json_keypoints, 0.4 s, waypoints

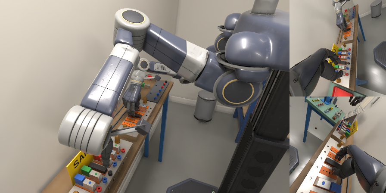R 455 12 52, -1 2 -100, 4 100 2, 32, tips 15 23 124, 24 71 125, 7 71 125, -10 41 63, -22 39 57. L 368 395 180, 0 0 -100, -57 82 0, 27, tips 15 -26 124, 24 -67 125, 6 -67 125, -10 -40 66, -21 -39 59. Base. Camera 156 661 581, 30 -80 -52, -93 -36 2
{"right": {"points": [456.0, 9.4, 172.4, 454.1, -14.4, 52.0, 456.2, 37.8, 52.9], "thumb": [15.0, 23.4, 123.9], "index": [23.7, 70.6, 125.4], "middle": [6.5, 70.6, 125.3], "ring": [-9.7, 40.9, 62.6], "little": [-21.8, 38.8, 57.3]}, "left": {"points": [368.6, 395.6, 299.5, 354.9, 414.3, 179.5, 381.7, 376.1, 179.6], "thumb": [14.8, -25.8, 124.5], "index": [23.6, -67.3, 125.0], "middle": [6.1, -67.5, 125.0], "ring": [-9.9, -39.9, 65.7], "little": [-21.3, -38.8, 59.4]}, "base": [0.0, 0.0, 0.000]}

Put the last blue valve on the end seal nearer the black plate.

{"right": {"points": [480.6, -55.7, 202.4, 472.8, -78.8, 82.0, 488.2, -28.4, 82.9], "thumb": [14.7, 22.8, 123.9], "index": [23.6, 71.0, 125.4], "middle": [6.5, 71.1, 125.3], "ring": [-9.7, 40.9, 65.0], "little": [-21.6, 38.6, 59.4]}, "left": {"points": [368.7, 395.1, 299.6, 354.7, 414.4, 179.6, 382.2, 375.3, 179.6], "thumb": [14.7, -25.9, 124.5], "ring": [-9.9, -39.7, 64.9], "little": [-20.8, -38.8, 59.3]}, "base": [0.2, -0.2, 0.000]}
